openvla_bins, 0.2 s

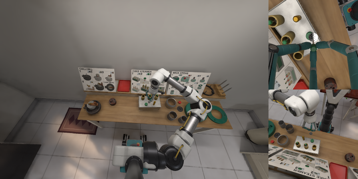R 158 89 876, -1 55 84, -86 42 -29, 9, tips 0 -11 199, 10 6 199, -9 5 199. Base. Camera 1093, 0 -54 -84

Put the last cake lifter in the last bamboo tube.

115 108 142 128 128 128 0 128 128 128 128 128 128 128 128 128 128 128 128
